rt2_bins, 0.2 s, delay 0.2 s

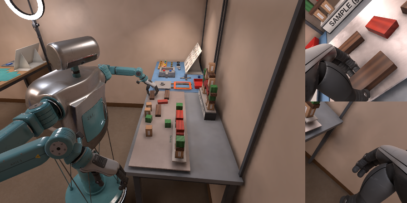R 453 -370 202, 1 0 -100, 98 21 1, 53, tips 15 13 124, 21 81 125, 4 81 125. L 310 594 19, -1 1 -100, -97 -23 1, 36, tips 15 -23 124, 21 -73 125, 4 -74 125. Base. Camera 698 -674 729, -25 82 -51, 96 28 -3

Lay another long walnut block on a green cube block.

0 128 128 128 128 128 128 115 128 128 128 128 128 128 128 128 128 136 114 152 128 128 128 201 128 127 128 128 129 128 128 129 128 128 128 128
